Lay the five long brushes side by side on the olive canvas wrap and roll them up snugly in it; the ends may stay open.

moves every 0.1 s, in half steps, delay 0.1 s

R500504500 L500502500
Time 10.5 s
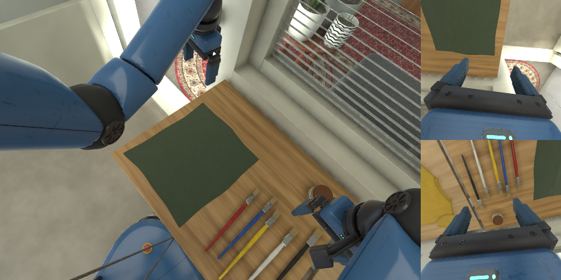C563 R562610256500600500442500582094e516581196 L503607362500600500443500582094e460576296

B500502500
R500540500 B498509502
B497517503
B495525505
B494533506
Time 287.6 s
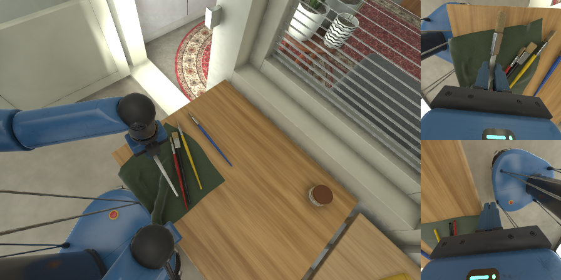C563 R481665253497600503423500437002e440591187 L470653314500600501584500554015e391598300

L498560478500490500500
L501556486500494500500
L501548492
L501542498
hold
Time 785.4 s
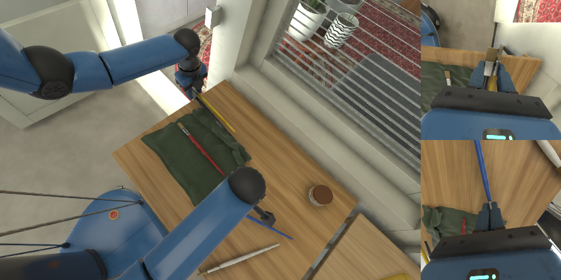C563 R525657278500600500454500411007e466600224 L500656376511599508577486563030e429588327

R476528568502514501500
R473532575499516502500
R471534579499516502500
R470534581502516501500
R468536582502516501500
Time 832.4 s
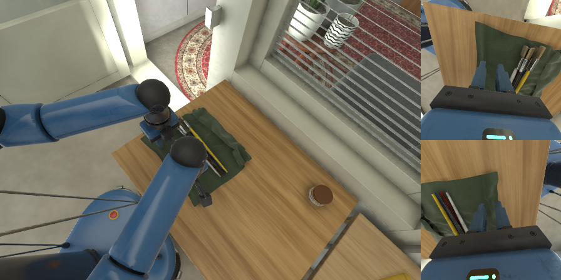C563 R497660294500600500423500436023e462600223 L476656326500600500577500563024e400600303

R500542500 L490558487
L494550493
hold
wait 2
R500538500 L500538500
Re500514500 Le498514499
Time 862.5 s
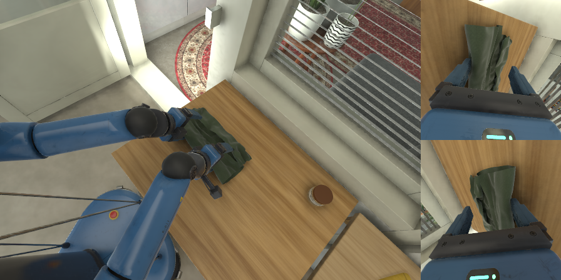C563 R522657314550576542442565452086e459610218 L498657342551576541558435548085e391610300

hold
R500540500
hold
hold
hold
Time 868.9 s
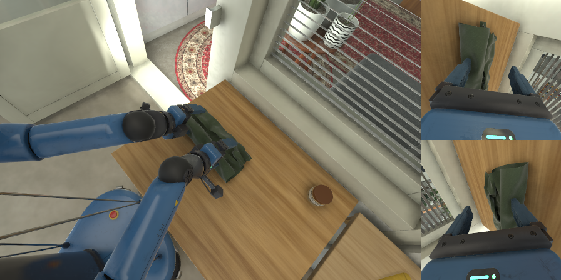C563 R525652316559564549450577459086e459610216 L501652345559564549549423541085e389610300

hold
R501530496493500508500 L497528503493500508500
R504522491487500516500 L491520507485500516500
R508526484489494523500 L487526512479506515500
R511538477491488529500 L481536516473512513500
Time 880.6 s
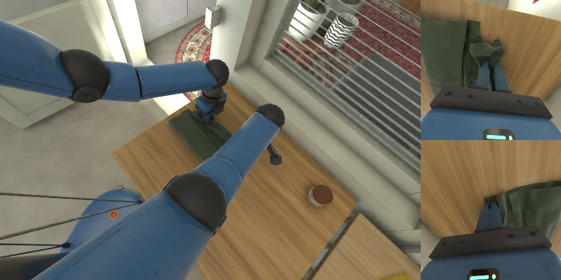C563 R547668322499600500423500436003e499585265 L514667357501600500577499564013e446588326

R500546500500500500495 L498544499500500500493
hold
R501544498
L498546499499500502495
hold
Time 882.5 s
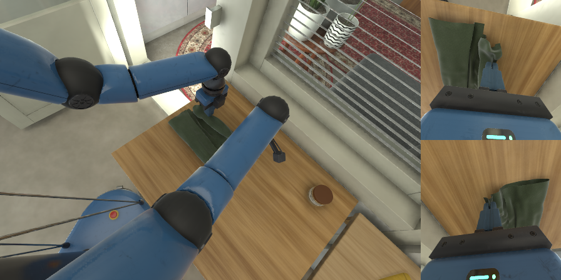C563 R545657320500600500423500436002e494592260 L514657357500600500577500564001e442591324

R488510491 L491512494
R490524492 L495522496
hold
R500540500
L500542500
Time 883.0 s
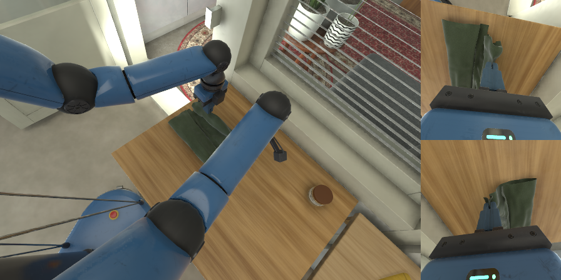C563 R543651318499600500423500436002e492594257 L512651355500600500577500564001e440593323

hold
hold
hold
R500538500 L498538499
R496534499 L498530499
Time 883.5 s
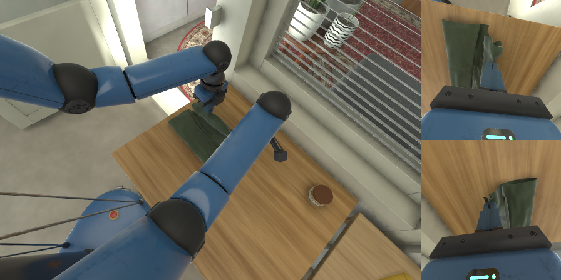C563 R543651318499600500423499436002e492594257 L512651356500600500577500564001e440593323

R495530496 L496520499
R494530493 L494514498
R492530493 L495516496
R491528494 L497518497
R493528495 L497522497
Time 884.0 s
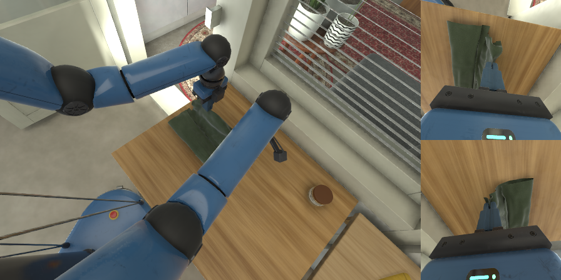C563 R541649317499600500423500436002e491595256 L511647355500600500577500564001e438594322

R497532497 L499530497
hold
hold
hold
L500538500
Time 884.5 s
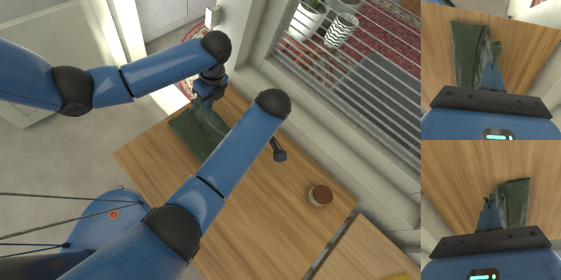C563 R541648317499600500423500436002e490596255 L511644355500600500577500564001e438594322

hold
hold
hold
hold
R498538499 L498540499
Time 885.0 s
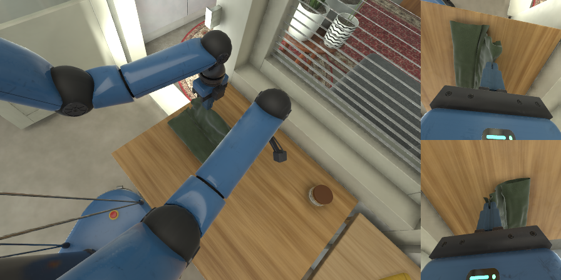C563 R541648317499600500423500436002e490596255 L511644355500600500577500564001e438594322

R495532496503500497500 L495536496503500497500
R490528492505500493500 L490534494507500492500
R488526491506500491500 L488532491508500490500
R488526491508500490500 L487530489507500492500
R488526491508500490500 L489528489507500492500
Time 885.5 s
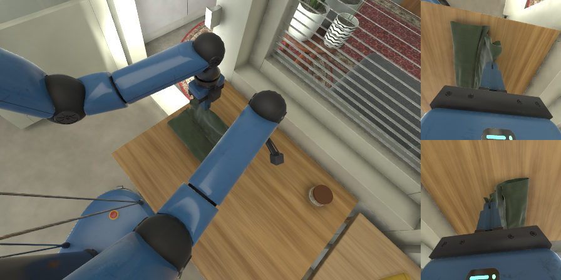C563 R539645315504600504423506436002e487599252 L509643353505600505577493563001e434598319

R489528489507500492500 L488530491506500490500
R488530491507500492500 L488530491506500490500
R488530491508500490500 L487530490507500492500
R488528491506500490500 L487530490507500492500
R487528490506500491500 L485530488507500492500
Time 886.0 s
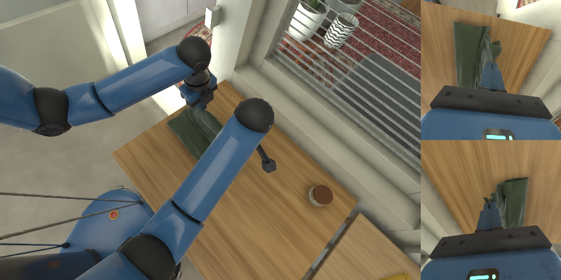C563 R536642313513599511424517437002e480604245 L506640351513598512576482562001e426602315

R487530490507500492500 L485530488507500492500
R489532489508500490500 L487530489508500490500
R489532489508500490500 L487532489508500490500
R487530489507500492500 L485534488507500492500
R487528489507500492500 L485532490507500492500
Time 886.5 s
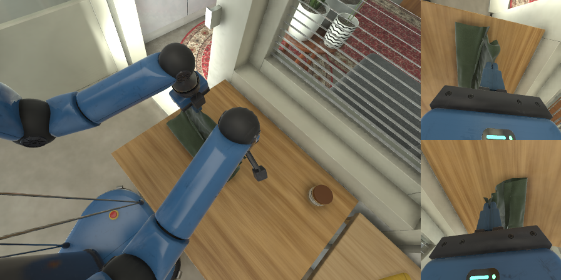C563 R532640310521596518426528439002e474607238 L502637347522596518574472561001e417606310

R489530489506500491500 L487532490506500491500
R492534493504500495500 L492536493504500495500
hold
hold
hold
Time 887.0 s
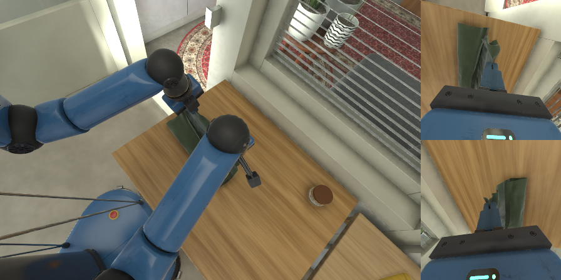C563 R530638308525594522427533440002e470608233 L500636345526594522573466560001e412608307

hold
hold
hold
hold
hold
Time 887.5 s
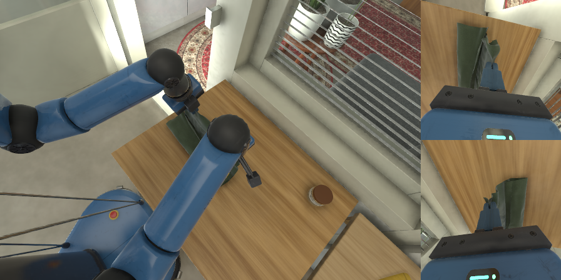C563 R530638308525594521427533440002e471608233 L500636346526594522573466560001e412608307

hold
R500540500
hold
hold
hold
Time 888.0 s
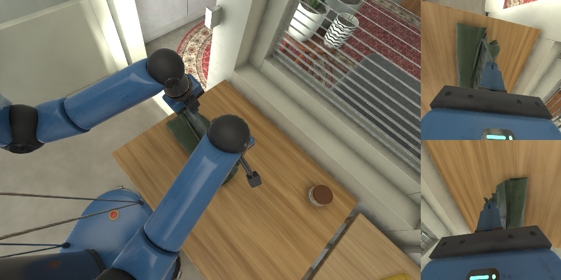C563 R530638308525594521427533440002e471608233 L500636346526594522573466560001e412608307

hold
hold
hold
hold
hold
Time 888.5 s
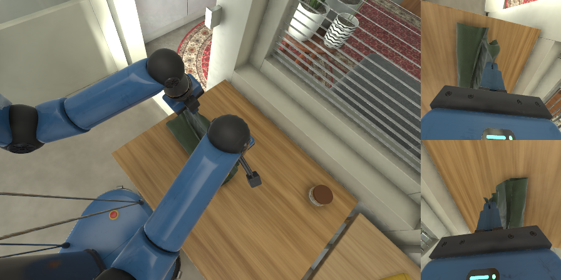C563 R530638308525594521427533440002e471608233 L500636346526594522573466560001e412608307

hold
hold
hold
hold
hold
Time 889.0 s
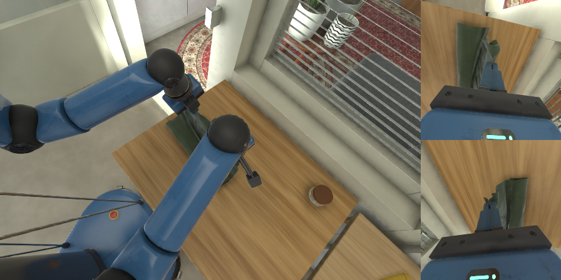C563 R530638308525594521427533440002e471608233 L500636346526594522573466560001e412608307

hold
hold
hold
hold
hold
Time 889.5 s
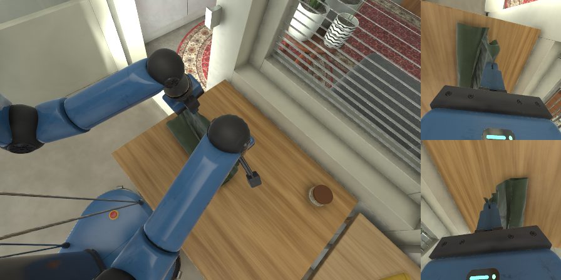C563 R530638308525594521427533440002e471608233 L500636346526594522573466560001e412608307

hold
hold
hold
hold
hold
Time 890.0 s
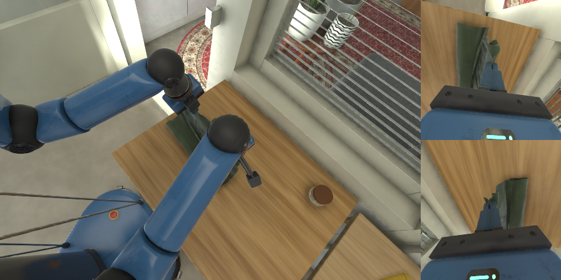C563 R530638308525594521427533440002e471608233 L500636346526594522573466560001e412608307

hold
hold
hold
hold
hold
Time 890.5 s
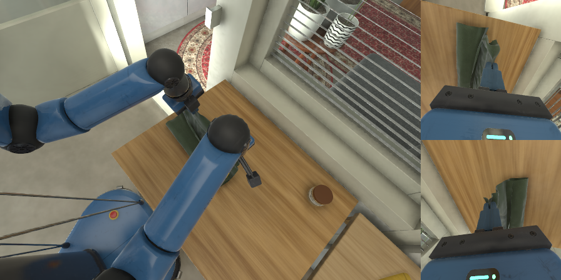C563 R530638308525594521427533440002e471608233 L500636346526594522573466560001e412608307

hold
hold
hold
R497538497502500494500 L494534500502500494500
R493536495505500493500 L488528497505500493500
R493536495505500493500 L487528495504500495500
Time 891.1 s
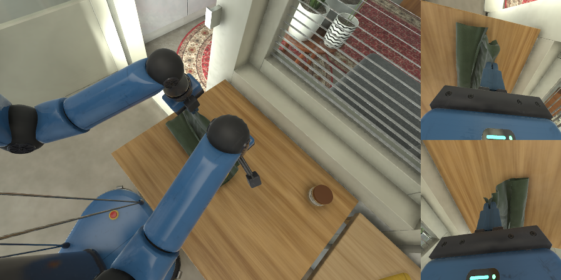C563 R530638308527594522428534440002e470609232 L499636346527594523572465559001e411608307

R493534495504500495500 L487528495504500495500
R495534496503500497500 L489528496504500495500
R497536497503500497500 L489530496503500497500
hold
hold
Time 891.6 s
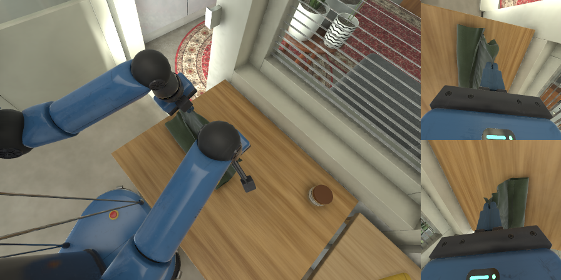C563 R528637307530592525429540441002e467610229 L496633344531591526571459558001e406609305

hold
hold
hold
R500538500
hold
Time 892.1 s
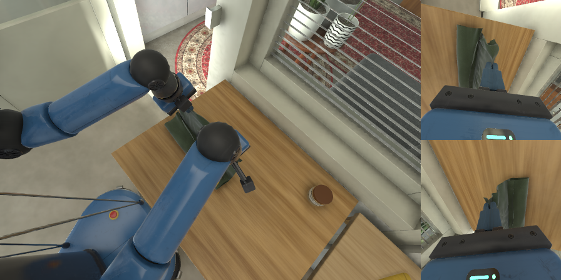C563 R528637307531592526429540442002e467610229 L496633344531591526571459558001e405609305

R504540501 L501540503
R515544512499500502500 L515546510499500502500
R524548520497500503500 L529554520
R529554524497500503500 L535560525497500503500
R530562527497500503500 L537566525497500503500
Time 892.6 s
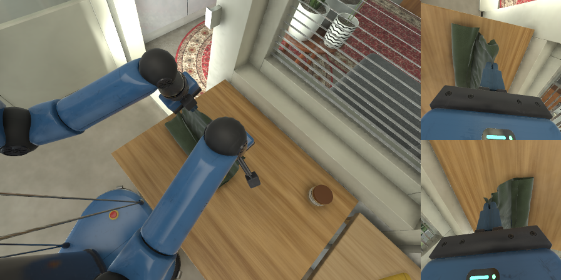C563 R532638310529593524429538441002e470609232 L500635347530592525571461558001e409609306

R530568527 L537572525497500503500
R529570524499500502500 L535578525497500503500
R526576521499500504500 L532582523499500504500
R524582520499500504500 L528588522499500502500
R519584516 L521590519
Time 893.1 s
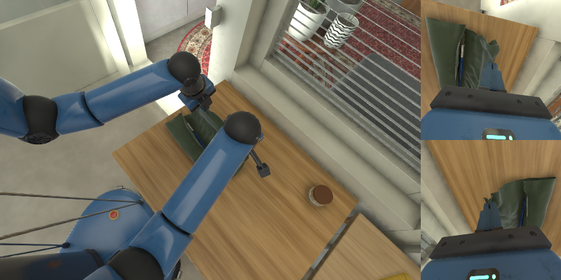C563 R540647317526594522427534440002e476606240 L510645354526594522573465559001e420605312

R515580510 L515584512500500500500
R507562505 L507564505
R502544501
hold
hold
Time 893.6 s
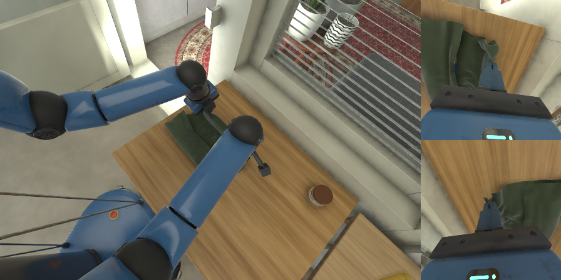C563 R543654319526594522427534440002e479605243 L513653356526594522573466560001e423604313

hold
hold
R496520499 L502516507
R491500494 L502492512
R484496487 L493488502
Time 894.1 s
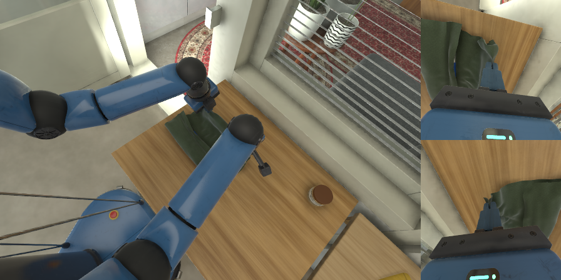C563 R542651319526594522427534440002e479605243 L513649357526594522573466560001e423604314

R477500482 L481496488
R474504479 L474502479
R475506477 L473504476
R472512474 L470506473
R469514475 L467508470
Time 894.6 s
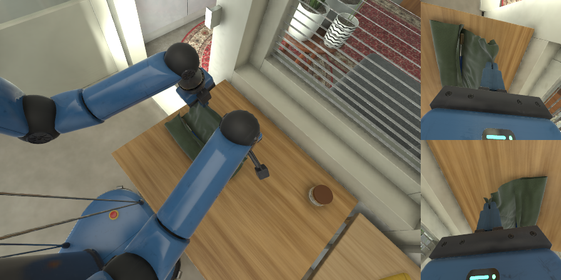C563 R536641313526594522427534440002e475607238 L507638353527594522572465560001e420605312

R468518472 L464512471
R464520471 L462518470
R462530470 L459526467
R463538468 L458534464
R464542471 L459542467
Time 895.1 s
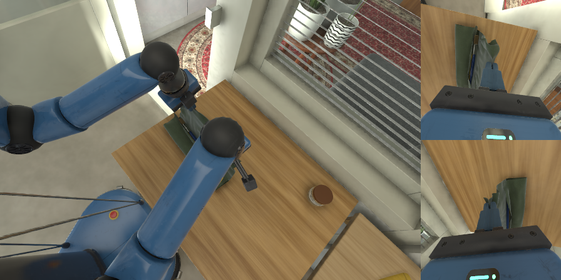C563 R526636305526594522427534440002e469609231 L497632344526594522572465560001e411608307

R465546473 L462548470
R468548472 L464552471
R468552472 L466556472
R470556473 L468560472
R472560474 L469564475
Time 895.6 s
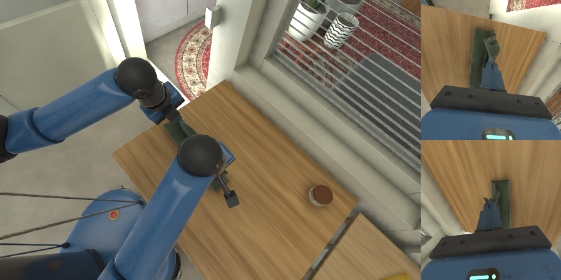C563 R517639298526594522427534440002e462611221 L486635336526594522573466560001e399610303

R473566476 L471568476
R474570479 L473570476
R478570480 L474570479
R479570481 L475572482
R481572484 L479576483
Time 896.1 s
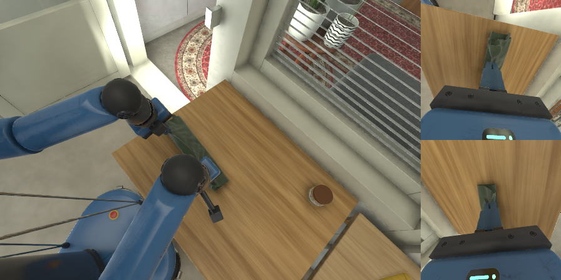C563 R510646292526594522427534440002e456611212 L479643330526594522573466560001e388611299

R482576486 L481578484
R483578489 L484578487
R488574493 L487574490
R493562495 L493562495
hold
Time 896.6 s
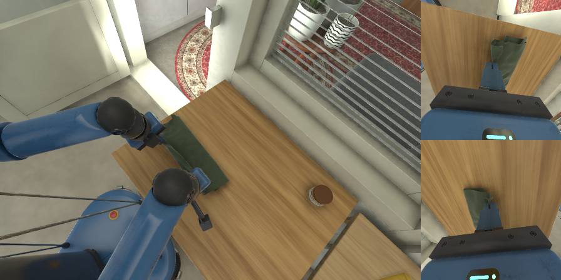C563 R506656289526594522427534440002e453610206 L474653326526594522573466560001e381610298

hold
hold
R499552497496500505500 L498554499496500505500
R497564497492500510500 L498570499492500510500
R499568497489500511500 L500576500489500511500
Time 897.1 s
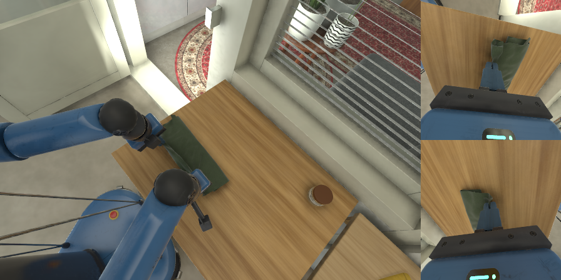C563 R506658288523595520427531440002e454610206 L474656326524595520573469560001e381610298

R501568498489500513500 L501572498489500513500
R502566501488500515500 L501568498488500515500
R500562500488500515500 L502566501490500515500
R501556503489500513500 L502562501490500513500
R501550503492500510500 L500554500492500510500
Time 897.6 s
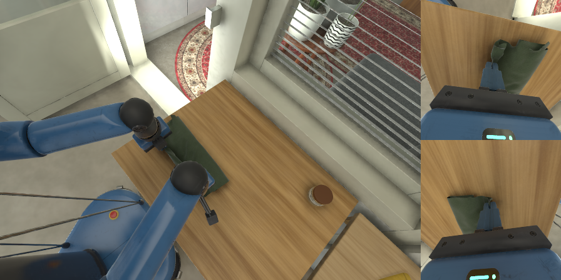C563 R506665288511599509424515437002e457611214 L475664326511599510576485563001e390611300

R500546500495500507500 L500546500494500504500
hold
hold
hold
R497538497499500502515 L498540499499500502515
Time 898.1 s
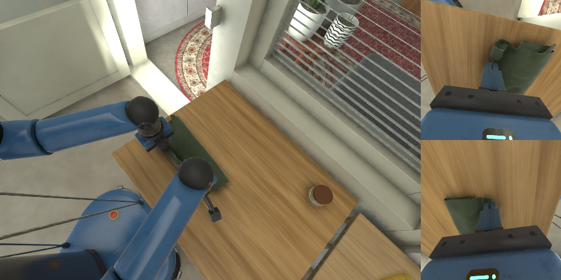C563 R506666288507600506423510437002e459611217 L475665326508599507577489563001e393611301

R495540496497500503511 L495540496499500504511
R493540495497500503500 L493538495496500505500
R492538493497500503508 L490538492496500505512
R485538488496500505500 L487538489496500505500
R482536485495500507500 L483534483495500507500
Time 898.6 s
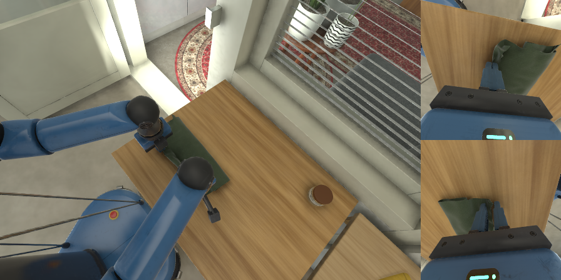C563 R504666287504600504423506437013e459611217 L473665325505600504577493563001e393611301

R481528484495500507500 L481526482495500507500
R482518486495500507506 L482518486495500507516
R487506490496500505500 L487506495496500505500
R493502495 L492502499
R499514497 L496514500
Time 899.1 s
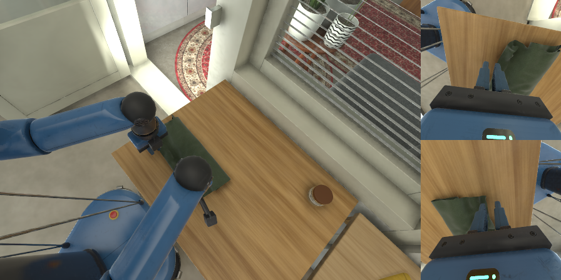C563 R500660283499600500423500437020e458611216 L469659322500600501577500563018e392611300

hold
hold
L500540500
hold
hold
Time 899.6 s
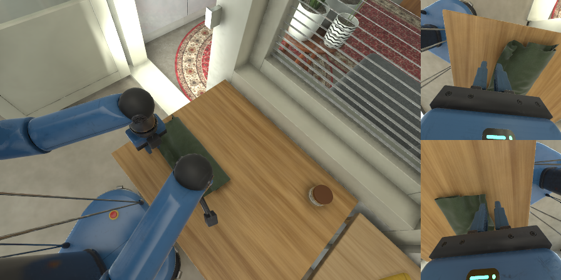C563 R500658283499600500423499436020e458611216 L468657322500600500577500563020e391611300

R522534500512500509514 L502534527488500491514
R545530500521500517527 L503528553477500482527
R555526502526500521500 L504526562474500479500
R553526502526500521540 L506528561476500478536
R550526498524500520500 L506526561476500478500
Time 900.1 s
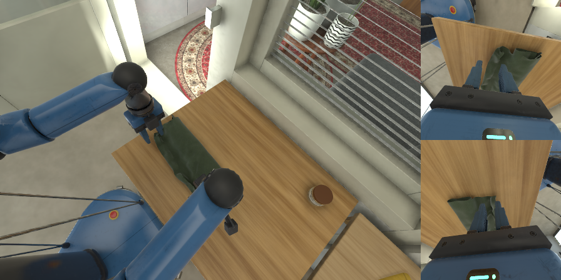C563 R509656283486598516423499436028e460611218 L469655332512598484577500563045e393611301

R548524499524500520531 L505526558474500479514
R539536500524500520500 L503538546476500480500
R530550501522500520509 L501550537477500482506
R525556503523500518500 L502556533479500483500
R523556502523500518506 L505556532479500481507
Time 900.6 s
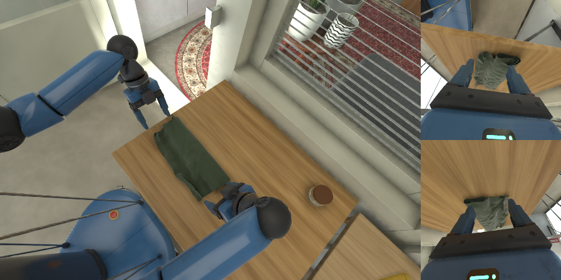C563 R520655283468587537423499436073e468610222 L470654346530587462577501563073e398610308

R525556503523500518500 L503558531478500480500
R525556501523500518507 L502558533477498482506
R523556501522500520500 L504556534477498482500
R522556500519500516500 L503552531481500484500
R513550501512500509500 L501548520489500489500
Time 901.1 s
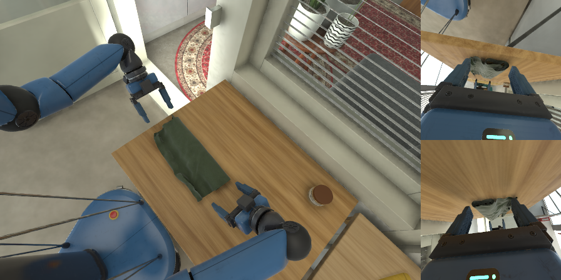C563 R526660284454570555423500436086e478608224 L471659355545570445577501564086e403608319

hold
R500538500500502500500
hold
R498538499499500497500 L501538498502500501500
R495532507495500490500 L507532492510500502500
